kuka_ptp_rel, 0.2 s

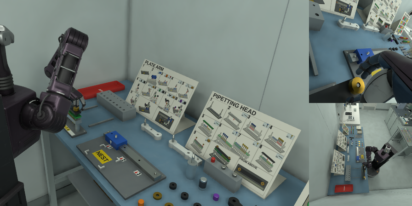R joints 139 -1 -135 114 124 -77 164, 386 -53 144, 0 1 -100, 8 -100 -1, 43, tips 12 11 105, 20 67 105, 5 67 105, -8 34 55, -18 33 50. Torso joints 620. Base. Camera -618 -765 800, 85 27 -45, 34 -94 7

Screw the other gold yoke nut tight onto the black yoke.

PTP_REL {A1 1.75, A2 0.39, A3 0.49, A4 -0.07, A5 1.08, A6 -1.05, A7 -1.39}
GRIP(58.5)
SET_thumb({thumb_x 0.0, thumb_y -8.6, thumb_z 0.1})
SET_index({index_x 0.0, index_y 7.5, index_z 0.0})
SET_middle({middle_x 0.1, middle_y 8.8, middle_z -0.2})
